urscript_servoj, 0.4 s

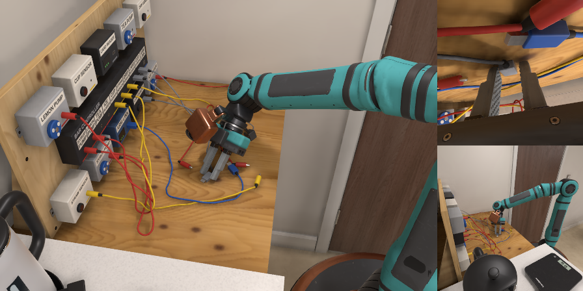R joints 57 -6 123 46 76 -115, 449 -311 17, 53 47 -71, -66 75 0, 23. Camera 555 428 738, -13 -75 -65, -98 18 -1
servoj([0.9956, -0.1033, 2.1481, 0.8052, 1.3349, -2.0123])
rq_move(202)

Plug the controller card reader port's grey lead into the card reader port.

servoj([0.9949, -0.1028, 2.1489, 0.8051, 1.3343, -2.0117])
rq_move(255)
